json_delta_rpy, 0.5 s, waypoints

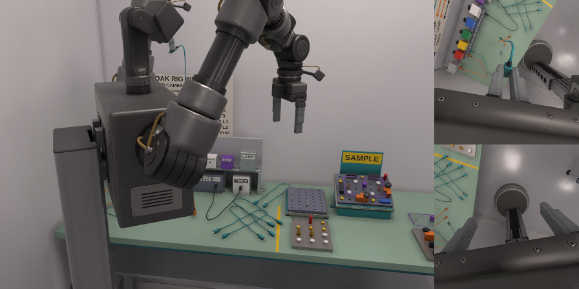R 456 -28 559, 0 0 -100, 0 -100 0, 110. L 280 543 720, 15 -4 -99, -25 -97 0, 12. Base. Camera -119 -993 883, 33 88 -33, 94 -35 0

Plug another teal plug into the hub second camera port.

{"left": {"position": {"x": 0.0, "y": 0.0, "z": 0.2}, "grip": 0.00}, "base": {"forward": 0.1, "left": 0.0, "turn_left": 0.0}}
